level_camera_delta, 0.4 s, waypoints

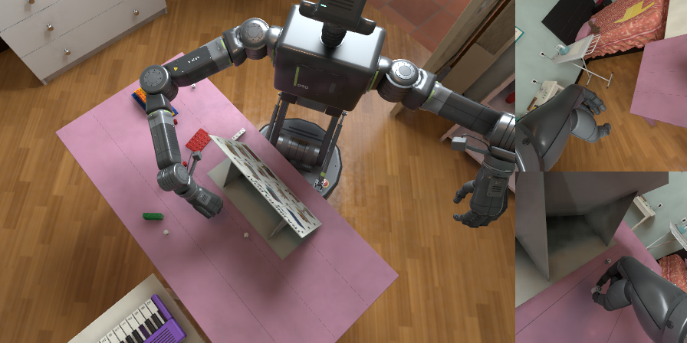R -121 1151 322, 0 100 0, 90 0 -44, 4, tips 15 32 125, 16 58 126, 7 45 66, -10 41 58, -21 41 53. L 517 815 229, 0 100 0, 8 0 100, 26, tips 15 -26 124, 21 -67 126, 4 -67 125, -12 -68 122, -28 -70 109. Base. Camera 1223, 2 93 37, 100 -3 0

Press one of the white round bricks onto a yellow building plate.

R471471488500509500496t501508498i501492498m500500500r500500500l501499501 L500500500500500500500t500500500i500500500m500500500r500499500l500500500 B500500500
